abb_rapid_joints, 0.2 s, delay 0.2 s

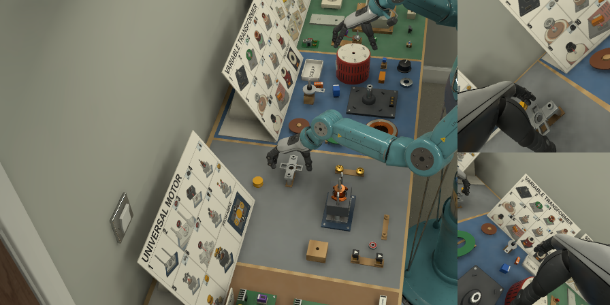R joints 9 18 -15 125 7 -91 22, 419 -209 1049, 0 0 -100, 100 0 0, 96, tips 15 -12 123, 21 106 124, 4 106 125. L joints 27 13 -31 70 6 -54 30, 545 181 897, 0 0 -100, -100 -1 0, 88, tips 15 5 124, 24 -99 126, 7 -98 125. Torso joints 487. Base. Camera 262 1402 2280, 25 -65 -72, -96 -26 -10
T_ROB_R: MoveAbsJ [8.7,17.6,-14.7,125.0,7.3,-91.4,21.8], vmax, fine, tool0;
T_ROB_R: g_MoveTo 96.0;
T_ROB_R: Set_thumb [15.1,-11.9,123.1];
T_ROB_R: Set_index [21.2,105.6,124.3];
T_ROB_R: Set_middle [4.1,106.2,125.3];
T_ROB_L: MoveAbsJ [27.4,13.1,-31.0,70.1,6.2,-53.9,29.9], vmax, fine, tool0;
T_ROB_L: g_MoveTo 88.3;
T_ROB_L: Set_thumb [15.0,4.7,124.5];
T_ROB_L: Set_index [23.9,-99.1,125.9];
T_ROB_L: Set_middle [6.6,-98.1,125.4];
Set_torso [487.2];
Set_base [0.0,0.0,0.0];

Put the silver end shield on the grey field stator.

T_ROB_L: MoveAbsJ [27.5,12.9,-31.5,68.5,6.1,-52.3,30.2], vmax, fine, tool0;
T_ROB_L: g_MoveTo 87.6;
T_ROB_L: Set_thumb [15.0,3.0,124.4];
T_ROB_L: Set_index [23.8,-98.0,125.9];
T_ROB_L: Set_middle [6.6,-96.5,125.4];
